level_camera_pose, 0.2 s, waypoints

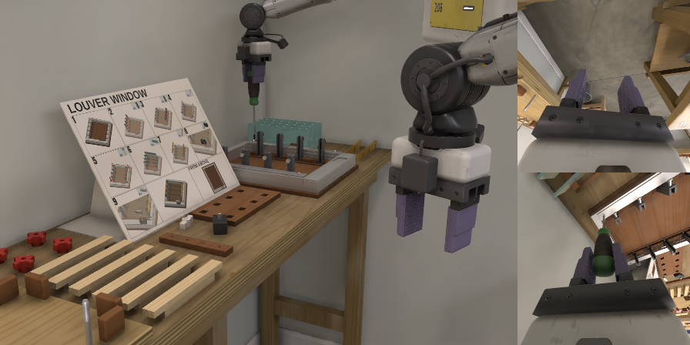R -15 218 1709, 0 100 0, 67 0 -74, 29. L 198 253 626, 0 100 -1, 66 0 -75, 52. Base. Camera 453, 0 28 96, 100 0 0
R496554677500600500567500426029 L550563407500600499566500425052 B500500500

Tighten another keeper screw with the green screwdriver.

R496554677500600500586500450000
